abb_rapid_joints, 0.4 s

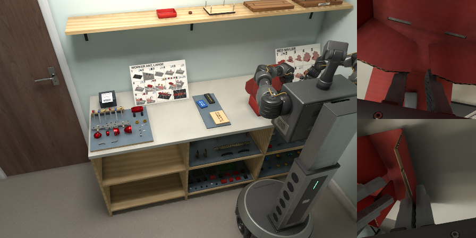R joints 95 51 -117 98 -51 24 -41, 485 -298 861, -13 45 -88, -4 -89 -45, 2. L joints 84 -20 -101 59 -57 5 79, 484 -231 861, -2 -39 -92, 100 -3 0, 25. Torso joints 722. Base. Camera -801 983 2037, 72 -20 -66, -27 -96 0
T_ROB_R: MoveAbsJ [94.7,51.2,-117.3,98.1,-51.2,23.6,-40.5], vmax, fine, tool0;
T_ROB_R: g_MoveTo 2.3;
T_ROB_L: MoveAbsJ [84.0,-20.4,-100.8,59.0,-57.0,4.6,78.9], vmax, fine, tool0;
T_ROB_L: g_MoveTo 25.1;
Set_torso [722.2];
Set_base [0.0,0.0,0.0];

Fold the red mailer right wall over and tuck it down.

T_ROB_R: MoveAbsJ [94.7,51.1,-117.3,98.1,-51.3,23.5,-40.4], vmax, fine, tool0;
T_ROB_R: g_MoveTo 0.1;
T_ROB_L: MoveAbsJ [83.9,-20.5,-101.1,58.1,-57.0,5.4,77.9], vmax, fine, tool0;
